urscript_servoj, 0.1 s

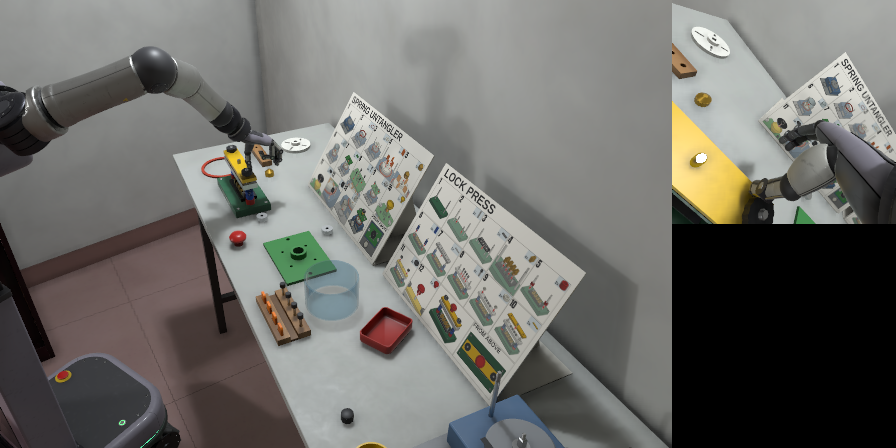R joints 119 41 24 89 64 38 -83, 587 -303 128, 2 -3 -100, 86 -50 3, 59, tips 19 4 105, 20 76 106, 5 75 105, -8 34 55. Torso joints 812. Base. Camera -416 -1300 887, 66 50 -57, 59 -81 -2
servoj([2.0705, 0.7093, 0.4229, 1.5617, 1.1090, 0.6660, -1.4475])
rq_move(68)
set_thumb([0.019, 0.004, 0.105])
set_index([0.020, 0.076, 0.106])
set_middle([0.005, 0.075, 0.105])
set_ring([-0.008, 0.034, 0.055])
set_torso([0.812])
set_base([0.000, 0.000, 0.0000])

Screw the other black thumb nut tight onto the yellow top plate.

servoj([2.0853, 0.7395, 0.4020, 1.5718, 1.0911, 0.6514, -1.4640])
rq_move(84)
set_thumb([0.004, 0.009, 0.104])
set_middle([0.005, 0.076, 0.105])
set_base([0.000, 0.000, -0.0005])
